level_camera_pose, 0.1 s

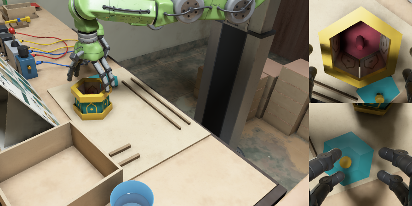R -205 509 973, 8 96 -27, -95 -1 -32, 48, tips 18 -32 147, 18 32 147, -18 32 147, -18 -32 146. L -185 503 811, 0 100 0, -93 0 38, 126, tips 18 75 147, 18 -73 147, -18 -73 147, -18 72 147. Base. Camera 634, 4 58 81, 100 -7 0
R449627493508596473405499468048t500500500i500500500m500500500r500500500 L454626453500600500407500538126t500500500i500500500m500500500r500500500 B500500500

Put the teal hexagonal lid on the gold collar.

R456635494511594468405500468048 L455622451500600500407500538126
